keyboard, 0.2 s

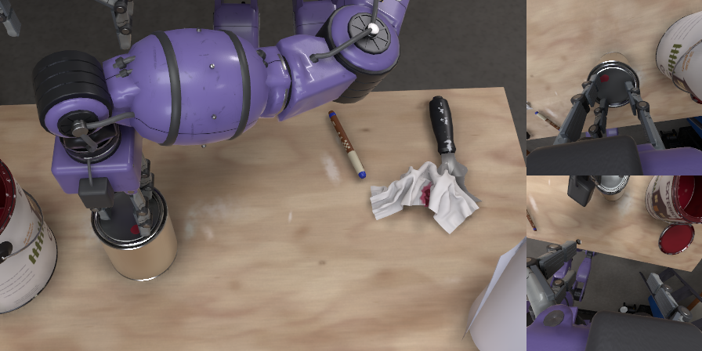R -245 623 563, 0 100 0, -100 0 -4, 128. L -188 772 388, 2 100 0, -100 2 -5, 42. Camera 1776, 0 87 49, 100 0 0

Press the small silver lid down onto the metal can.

L> r4
